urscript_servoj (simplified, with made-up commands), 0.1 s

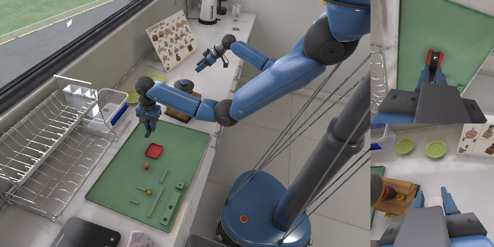R joints 1 11 95 15 -68 -22, 640 -167 1024, 62 23 -75, 36 -93 0, 44. L joints 13 29 74 0 -103 -87, 591 336 997, 0 0 -100, -96 -28 0, 17. Torso joints 822. Base. Camera 91 845 1737, 37 -59 -71, -84 -54 1
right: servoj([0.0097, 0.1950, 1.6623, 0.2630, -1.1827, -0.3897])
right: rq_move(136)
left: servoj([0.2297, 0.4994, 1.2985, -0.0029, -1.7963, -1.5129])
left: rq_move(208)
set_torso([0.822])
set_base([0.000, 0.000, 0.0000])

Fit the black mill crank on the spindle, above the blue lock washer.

right: servoj([0.0104, 0.1946, 1.6629, 0.2641, -1.1829, -0.3905])
left: servoj([0.1501, 0.5292, 1.2928, 0.0038, -1.8216, -1.4210])
left: rq_move(255)
set_base([0.000, 0.000, -0.0001])
